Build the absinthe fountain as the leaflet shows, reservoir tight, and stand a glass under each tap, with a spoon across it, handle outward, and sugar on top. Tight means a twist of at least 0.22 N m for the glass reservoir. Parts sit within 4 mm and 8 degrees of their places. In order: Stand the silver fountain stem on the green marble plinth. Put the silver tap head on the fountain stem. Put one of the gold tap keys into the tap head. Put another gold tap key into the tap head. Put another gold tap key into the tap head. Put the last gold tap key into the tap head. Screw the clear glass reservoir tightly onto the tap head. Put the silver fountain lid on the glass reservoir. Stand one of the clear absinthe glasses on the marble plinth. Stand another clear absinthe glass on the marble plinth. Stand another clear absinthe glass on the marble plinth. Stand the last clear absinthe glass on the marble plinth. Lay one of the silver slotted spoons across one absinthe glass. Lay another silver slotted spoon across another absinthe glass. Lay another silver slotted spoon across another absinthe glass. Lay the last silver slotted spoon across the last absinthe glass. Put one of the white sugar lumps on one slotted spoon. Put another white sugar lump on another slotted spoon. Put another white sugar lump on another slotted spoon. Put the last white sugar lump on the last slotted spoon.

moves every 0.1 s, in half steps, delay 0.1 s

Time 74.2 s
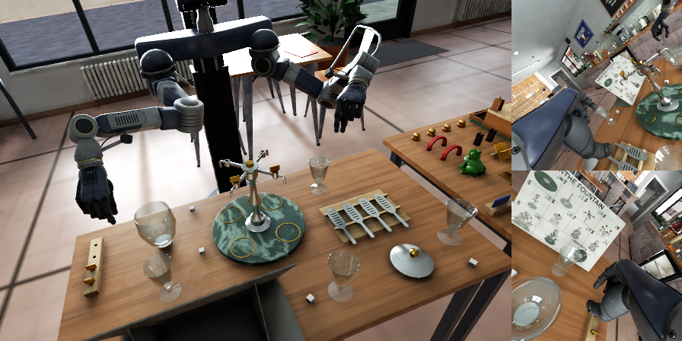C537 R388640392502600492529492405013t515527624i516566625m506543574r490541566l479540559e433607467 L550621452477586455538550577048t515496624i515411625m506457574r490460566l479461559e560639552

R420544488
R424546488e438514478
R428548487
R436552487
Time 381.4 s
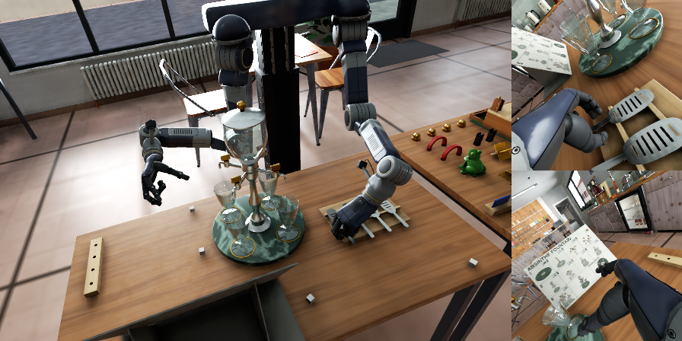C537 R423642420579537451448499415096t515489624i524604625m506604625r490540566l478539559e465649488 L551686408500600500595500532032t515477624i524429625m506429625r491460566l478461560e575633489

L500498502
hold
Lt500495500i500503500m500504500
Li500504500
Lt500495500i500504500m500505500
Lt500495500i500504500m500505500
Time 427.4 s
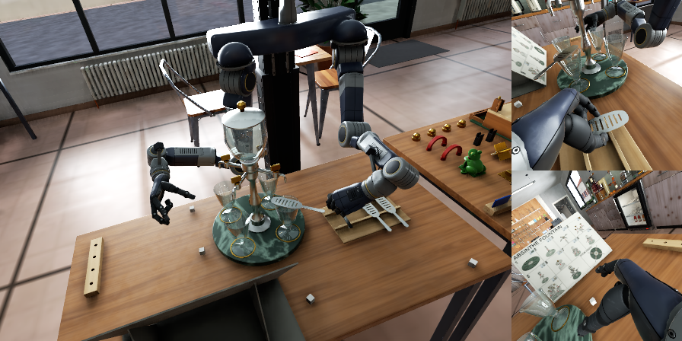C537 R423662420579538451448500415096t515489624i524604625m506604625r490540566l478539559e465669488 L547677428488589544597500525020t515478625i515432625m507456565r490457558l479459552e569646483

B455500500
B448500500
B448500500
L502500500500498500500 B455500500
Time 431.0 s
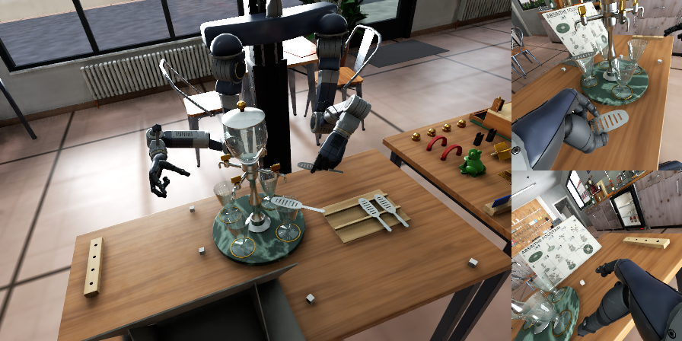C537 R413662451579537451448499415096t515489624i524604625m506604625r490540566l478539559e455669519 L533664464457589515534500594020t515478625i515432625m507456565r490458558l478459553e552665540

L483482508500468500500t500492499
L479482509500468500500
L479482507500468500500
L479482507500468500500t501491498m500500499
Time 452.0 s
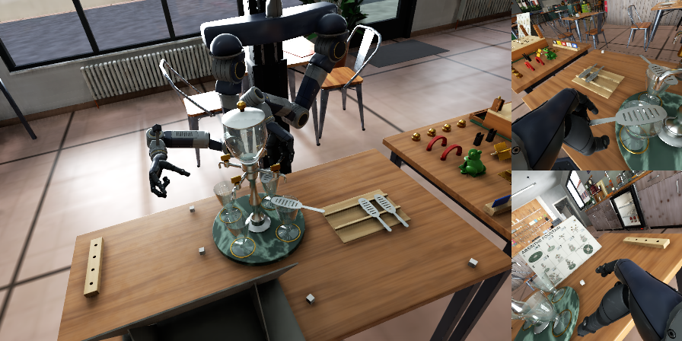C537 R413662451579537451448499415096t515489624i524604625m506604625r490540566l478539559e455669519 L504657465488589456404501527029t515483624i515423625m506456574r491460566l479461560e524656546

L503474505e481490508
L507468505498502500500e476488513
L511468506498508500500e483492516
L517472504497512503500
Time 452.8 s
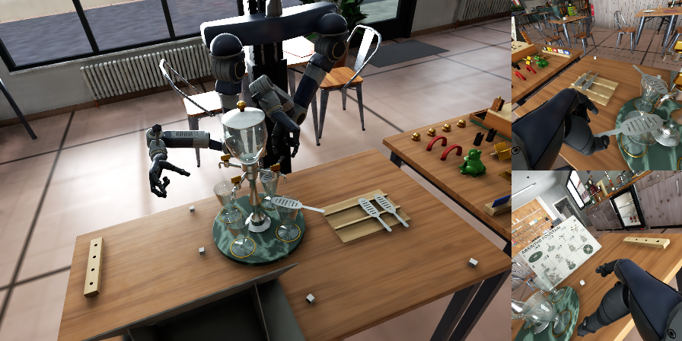C537 R413662451579537451448499415096t515489624i524604625m506604625r490540566l478539559e456669519 L509648465480587455408499540029t515483624i515423625m506456574r491459566l479461560e523657550

L534496495491530506500
L534496497491530506500
L534496495489530506500
L533498493489528506500
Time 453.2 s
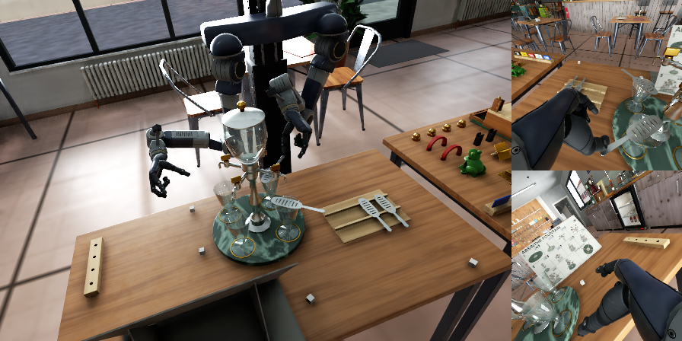C537 R413662451579537451448499415096t515489624i524604625m506604625r490540566l478539559e455669519 L515647464466583456420499559029t515483624i515423625m506456574r491459566l479461560e531663552

L530502489491528508500
L526506486492528510500
L525510482492528512500
L522514479491528514500
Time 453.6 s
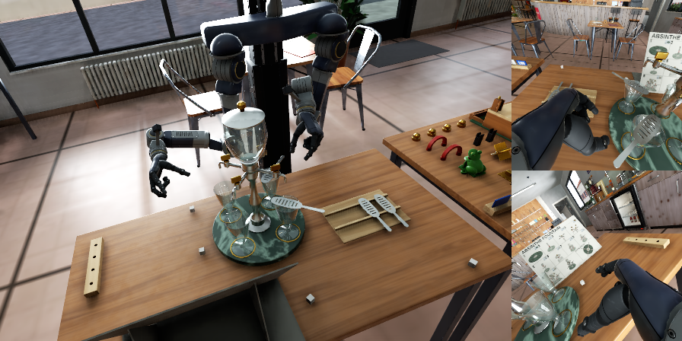C537 R413662451579537451448499415096t515489624i524604625m506604625r490540566l478539559e455669519 L521647461452577459434499575029t515483624i515423625m506456574r491460566l479461560e539666554

L522516477491528514500
L521516475493528516500
L521516475493526516500
L521516475493526516500
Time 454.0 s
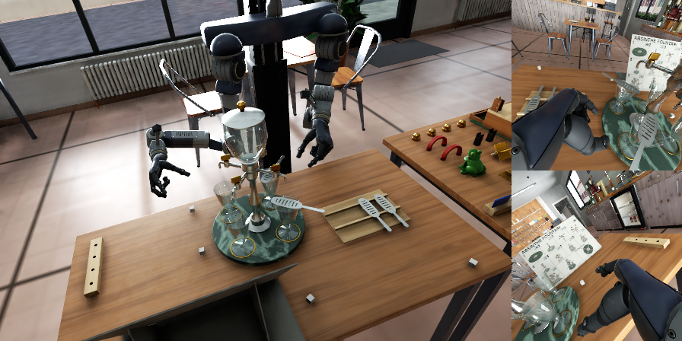C537 R413662451579537451448499415096t515489624i524604625m506604625r490540566l478539559e455669519 L525650456436569467452497588029t515483624i515423625m506456574r491460566l479461560e545668554

L521518475493528516500
L521518473491528514500
L519516475491526514500
L516514480493522514500
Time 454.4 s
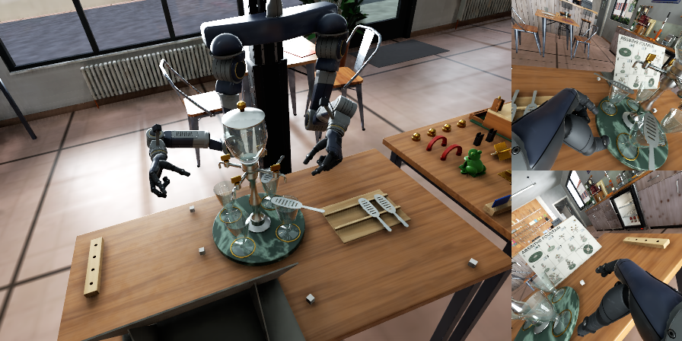C537 R413662451579537451448499415096t515489624i524604625m506604625r490540566l478539559e455669519 L529654450423560478471498596029t515483624i515423625m506456574r491460566l479461560e547667550

L512508487496516509500
L509504492497510507500
L503500497
L500500502500502500500
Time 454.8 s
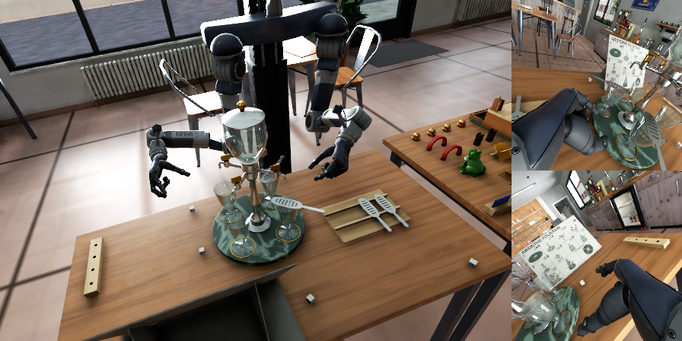C537 R413662451579537451448499415096t515489624i524604625m506604625r490540566l478539559e455669519 L531656447416553487484500599029t515483624i515423625m506456574r491460566l479461560e548666545

L500500502
hold
hold
Lt500503501i501496501m500500504
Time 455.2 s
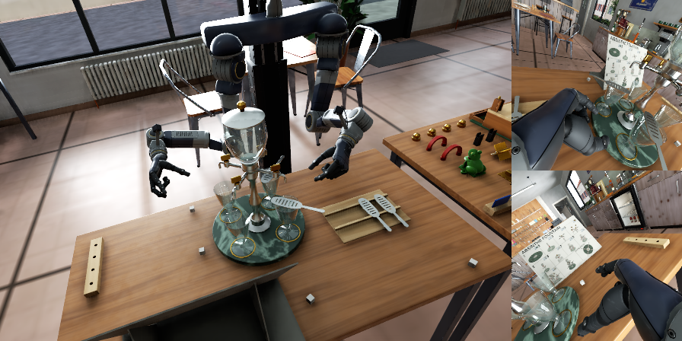C537 R413662451579537451448499415096t515489624i524604625m506604625r490540566l478539559e455669519 L531657446416553488485500599029t515483624i515423625m506456574r491460566l479461560e548666544

Lt500512501i502487501m499497520
Lt500521500i505479500m498475542
Lt500524498i506478498m500451544
Lt500518497i506485498m500442530
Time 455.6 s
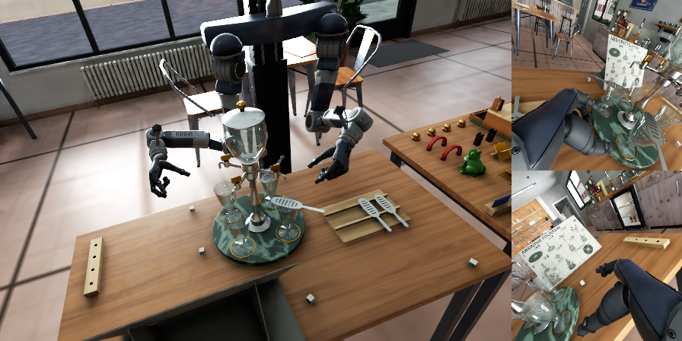C537 R413662451579537451448499415096t515489624i524604625m506604625r490540566l478539559e455669519 L531657446416553487485500599057t515498625i518406626m505446606r491460566l479461560e548666544

Lt500510498i505491498m502465510
Lm501480501
hold
hold
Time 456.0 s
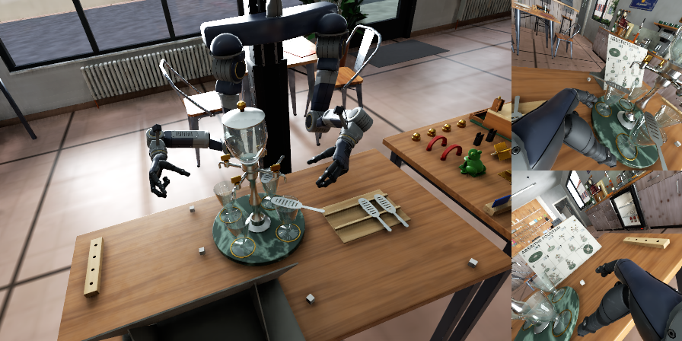C537 R413662451579537451448499415096t515489624i524604625m506604625r490540566l478539559e455669519 L531657446416553487485500599096t515512623i524394624m506397625r491460566l479461560e548666544

L495502503498502502500t500496501i500508501m500505500
L486508501499506504500t500495501i500509501m500505500
L473516500500512508500t500494501m500505500
L461520498500516510500t500494501m500505500
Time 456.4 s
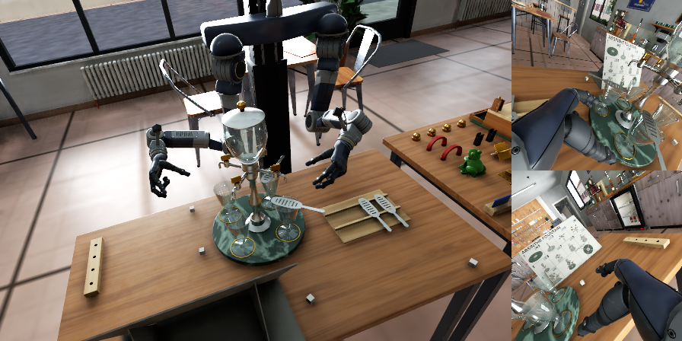C537 R413662451579537451448499415096t515489624i524604625m506604625r490540566l478539559e455669519 L529658446415551490488500599093t515508624i524402625m506399625r491460566l479461560e548666545

L453526500499518513500t500494501i500503501m500503500r500500499l500500499
L449528499499520515500t500497500i500500501m500503500r499500500l500499500
L453528498499520515500t500497500i500502500
L458526497499516513500t500501500i500499500r500500501l500500501
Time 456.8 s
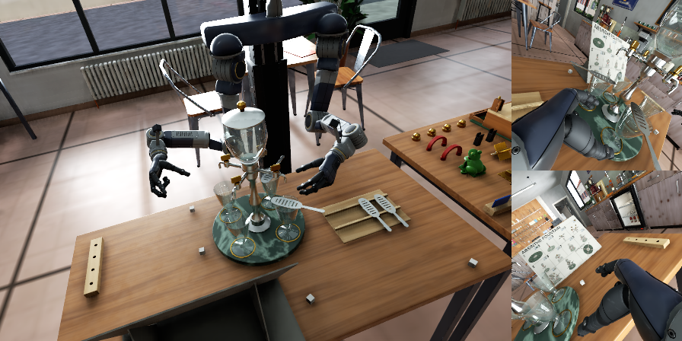C537 R413662451579537451448499415096t515489624i524604625m506604625r490540566l478539559e455669519 L518663446410543503503500600084t515502625i524404626m506403625r490460566l479461559e547665543

L471520498500512508500t500501500
L482512500501508504500
L492506502500504502500
hold
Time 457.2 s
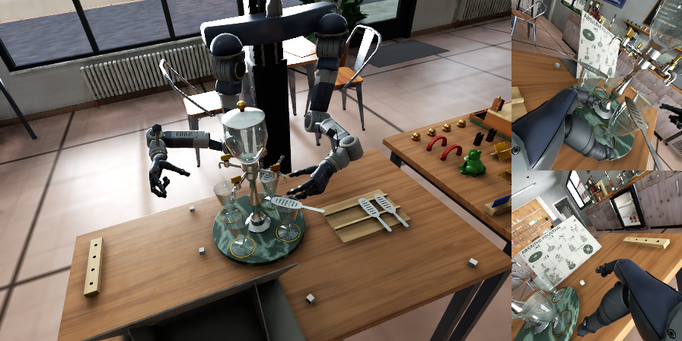C537 R413662451579537451448499415096t515489624i524604625m506604625r490540566l478539559e455669519 L512667446408538510511500599085t515503625i524403626m506403625r490460566l479461560e546664541

L502498502
hold
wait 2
L495498503
L488498503
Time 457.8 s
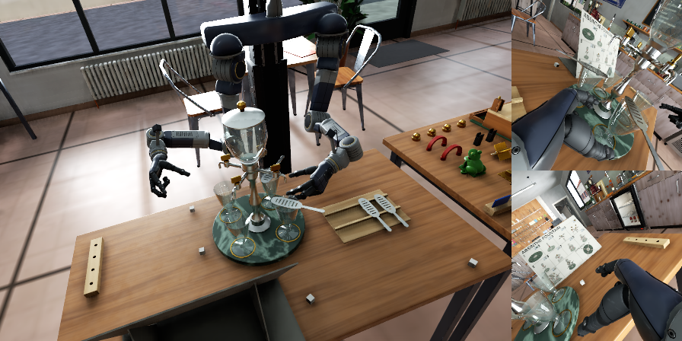C537 R413662451579537451448499415096t515489624i524604625m506604625r490540566l478539559e455669519 L512667446408537510511500599085t515503625i524403626m506403625r490460566l479461560e546664540

L477498505
L466498505
L460498506
L459498507
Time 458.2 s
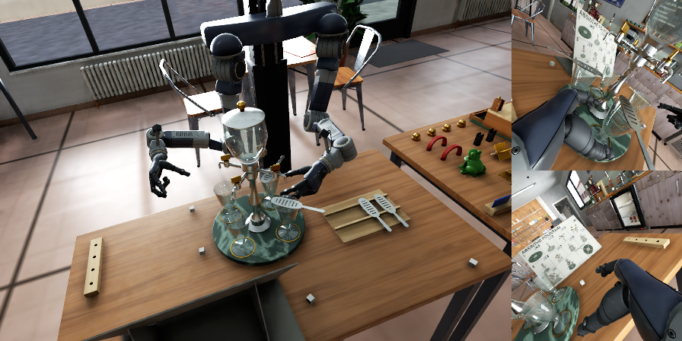C537 R413662451579537451448499415096t515489624i524604625m506604625r490540566l478539559e455669519 L506667446408537511511500599085t515503625i524403626m506403625r490460566l479461560e545664542

L460498506
L465498508
L475498505
L484498503
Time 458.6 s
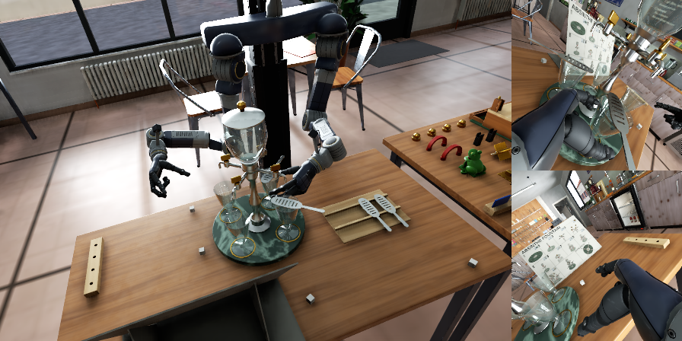C537 R413662451579537451448499415096t515489624i524604625m506604625r490540566l478539559e455669519 L498667447408538511511500599085t515503625i524403626m506403625r490460566l479461560e544664544

L492498502
hold
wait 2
Lt500496500i500504500m500505500
hold
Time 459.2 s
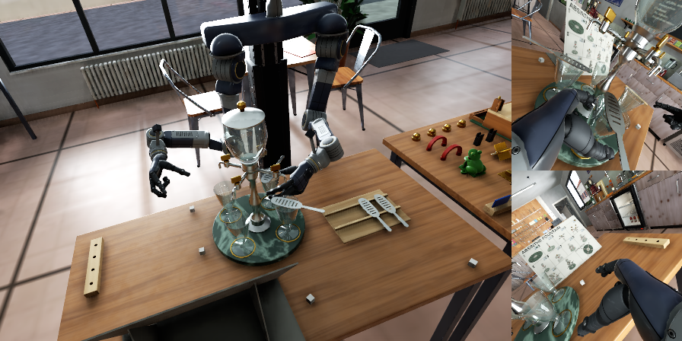C537 R413662451579537451448499415096t515489624i524604625m506604625r490540566l478539559e455669519 L496667447408538511511500599085t515503625i524403626m506403625r490460566l479461560e543664544

Lt500496500m500505500
Lt500496500i500503500m500505500
Lt500496500i500503500m500505500
Li500503500m500505500
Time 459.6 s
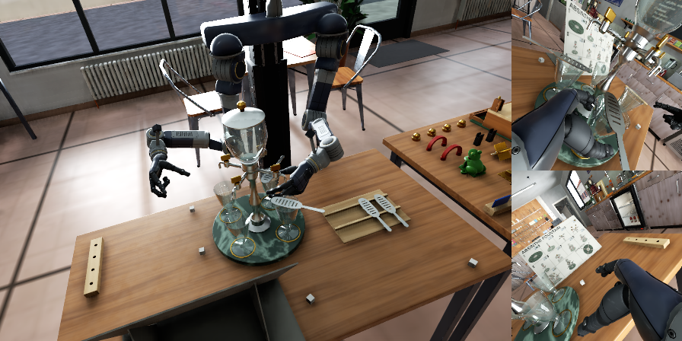C537 R413662451579537451448499415096t515489624i524604625m506604625r490540566l478539559e455669519 L496667447408538511511500599075t515498625i524407626m506409625r490460566l479461560e543664544

Lt500497500i500503500m500505500
Lt500497500i500504500m500505500
Lt500497500m500505500
Lt500496500i500504500m500505500
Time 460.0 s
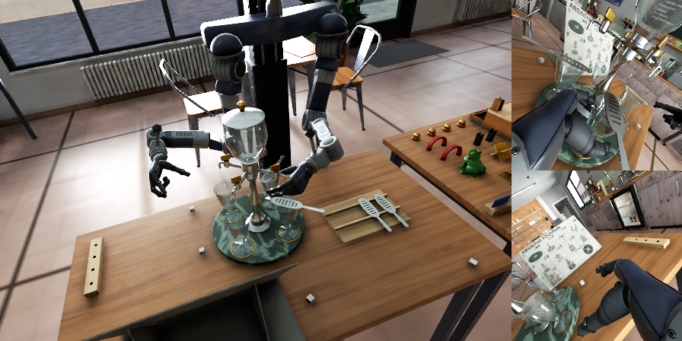C537 R413662451579537451448499415096t515489624i524604625m506604625r490540566l478539559e455669519 L496667447408538511511500599066t515494625i524412626m506415625r490460566l479461560e543664544

Li500504500m500505500
Lt500496500i500504500m500505500
Lt500496500i500504500m500505500
Lt500496500i500504500m501500500
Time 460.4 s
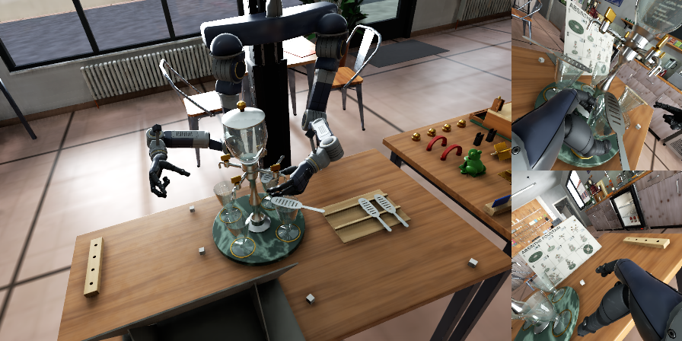C537 R413662451579537451448499415096t515489624i524604625m506604625r490540566l478539559e455669519 L496667447408538511511500599058t515491625i524416626m506420625r490460566l479461560e543664544

Lt500496500i500505500
Lt500496500i500505500m500498500
Lt500496500i500500499
Li499502499m500503499r500500499l500500499
Lt500493499i499504499m500505499r500500497l500500497
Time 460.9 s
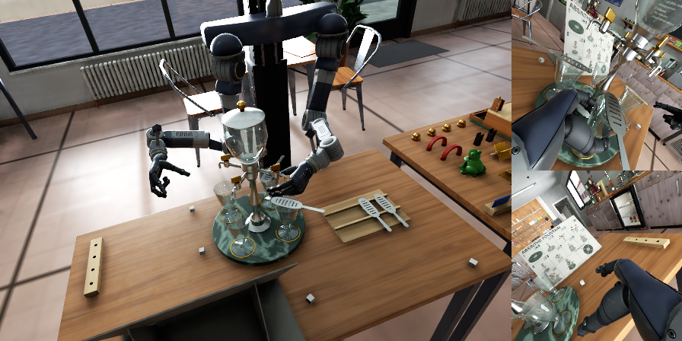C537 R413662451579537451448499415096t515489624i524604625m506604625r490540566l478539559e455669519 L496667447408538511511500599052t515486625i524419625m506420626r490460566l479461560e543664544

Lt500493499i499506500m500505499l501500497
Lt500492499i500506500m500505499r500500497
Lt501492499i500506500r500500497l501499497
hold
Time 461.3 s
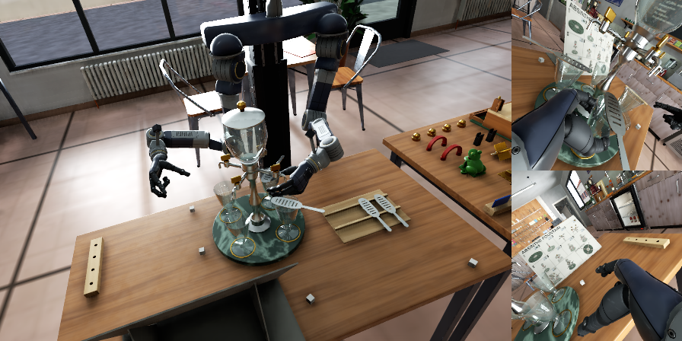C537 R413662451579537451448499415096t515489624i524604625m506604625r490540566l478539559e455669519 L496667447408538511511500599049t515486624i524420625m506422625r490460563l479461557e543664544

Lr500500497
Lr500500497l500500498
hold
Lr499499497l500500498
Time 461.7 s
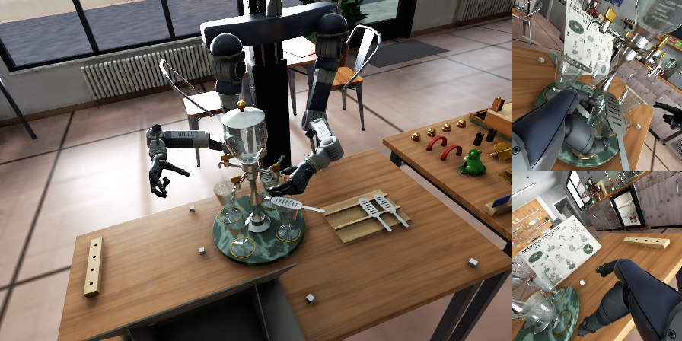C537 R413662451579537451448499415096t515489624i524604625m506604625r490540566l478539559e455669519 L496667447408538511511500599049t515486624i524420625m507423625r491460560l479460554e543664544

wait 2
Lr500499498l500499499
L502496502
L500494502
L500494500r500498499l500499499
L498494500
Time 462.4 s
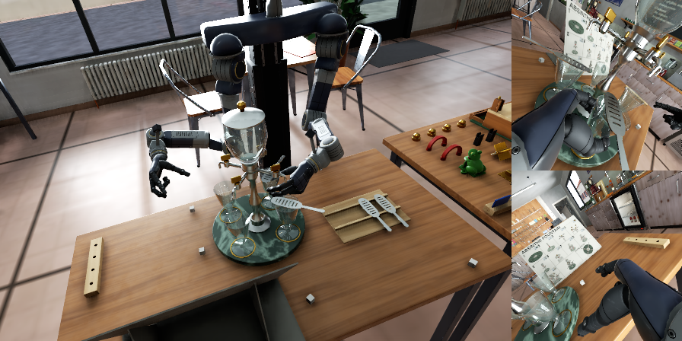C537 R413662451579537451448499415096t515489624i524604625m506604625r490540566l478539559e455669519 L496667447408538511511500599049t515486624i524421625m507423625r490458556l478459552e543664544

L498496498
L498498498
L498498500
L500500500
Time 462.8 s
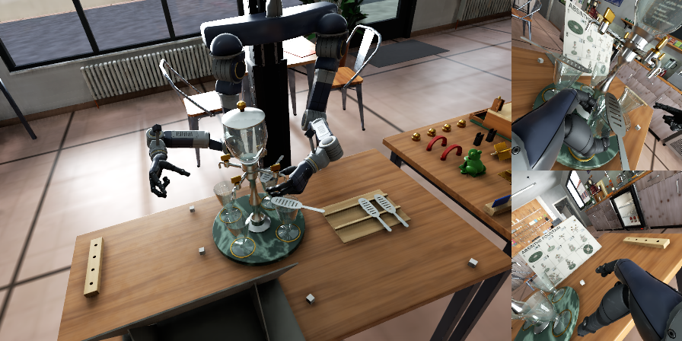C537 R413662451579537451448499415096t515489624i524604625m506604625r490540566l478539559e455669519 L495667446408538511511500599049t514486624i524421625m506423625r490457556l478458551e543664543

hold
L500500502
hold
Lt503491499
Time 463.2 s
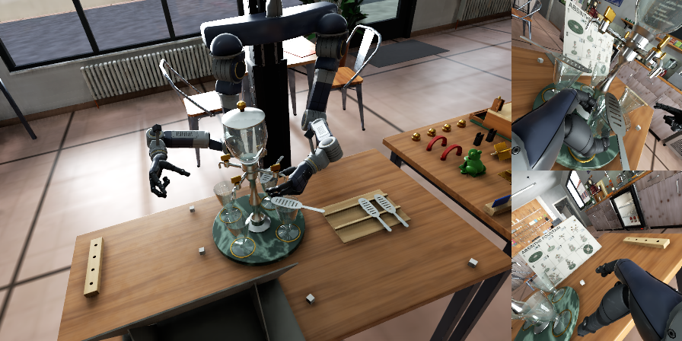C537 R413662451579537451448499415096t515489624i524604625m506604625r490540566l478539559e455669519 L495667446408537510511500599049t514486624i524421625m507423625r490457556l478458551e543664543

hold
hold
hold
Lt501496500i500503500m500502500
Lt499500500i500501500m500500501
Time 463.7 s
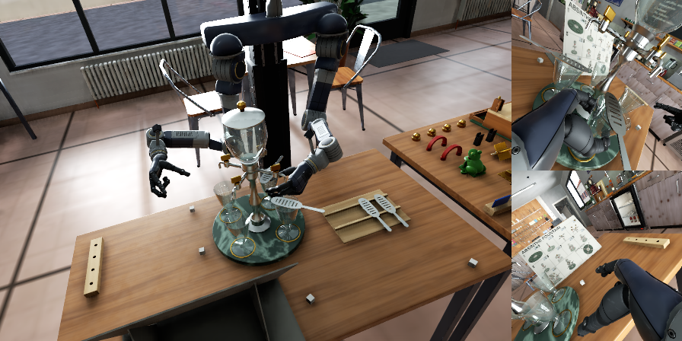C537 R413662451579537451448499415096t515489624i524604625m506604625r490540566l478539559e455669519 L495667446408538511511500599049t515486624i524421625m506423625r490457556l478458551e543664543

Lt500502500i500498500m500498500
Lt500503500i500497500m500497500
Lt501503500i500496500m500496499
Lt500507500i500492500m500491500r500501502l500501501
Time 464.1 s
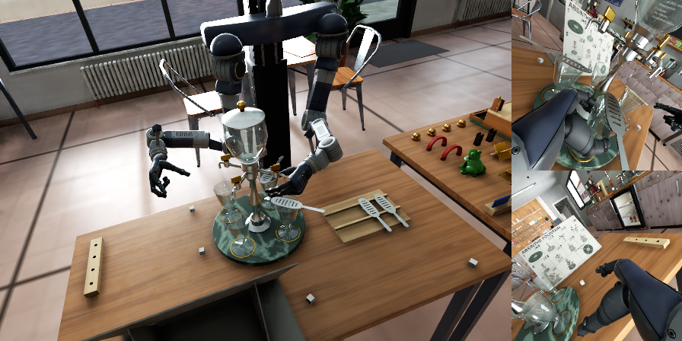C537 R413662451579537451448499415096t515489624i524604625m506604625r490540566l478539559e455669519 L495667446408537510511500599054t515488624i524418626m507420625r490457556l478458551e543664543

Lt500514500i500485500m500484500r500504504l501503503
Lt500513500i500488500m500486500r500501505l500501504
Lr500501503l500501503
Lr500500506l500499504
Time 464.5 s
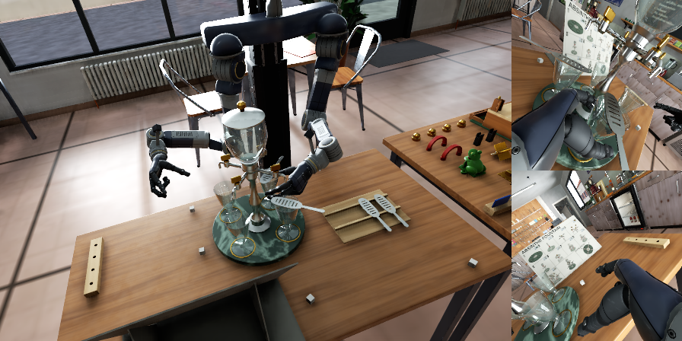C537 R413662451579537451448499415096t515489624i524604625m506604625r490540566l478539559e455669519 L495667446408537511511500599080t515500625i524405626m507406625r490459559l478461553e543664543

Ll501501504
Lr500501505l501501504
hold
hold
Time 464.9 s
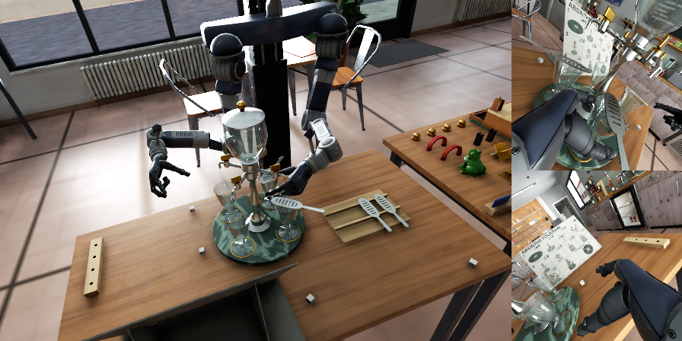C537 R413662451579537451448499415096t515489624i524604625m506604625r490540566l478539559e455669519 L495667446408538511511500599085t515504624i524404626m507404625r490460566l479461559e543664543

L508500500
L516500501
L531500500
L543500499
L551498497
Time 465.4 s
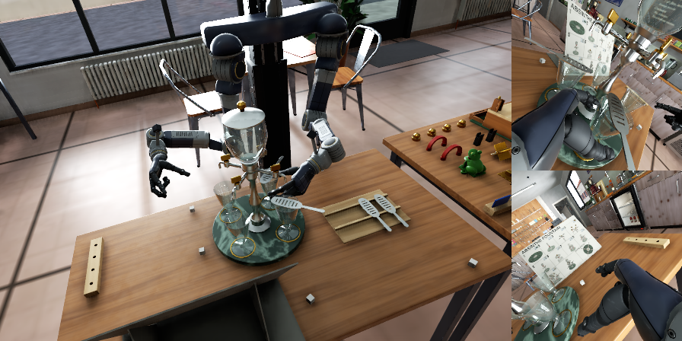C537 R413662451579537451448499415096t515489624i524604625m506604625r490540566l478539559e455669519 L498667446408538511511500599085t515504624i524404626m507404625r490460566l479461559e544664543

L552498495
L553498497e503496485
L555496499500498500500
L560490504500494498500
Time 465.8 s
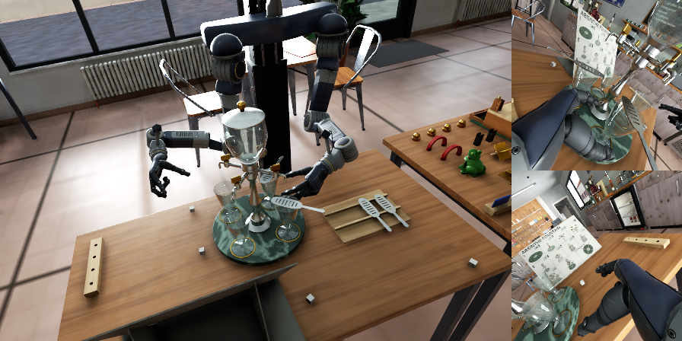C537 R413662451579537451448499415096t515489624i524604625m506604625r490540566l478539559e455669519 L509667445408537510511500599085t515504624i524404626m507404625r490460566l479461559e545664540

L568482510499490496500
L571476518499486494500
L572470521501482494500
L573468527501480494500
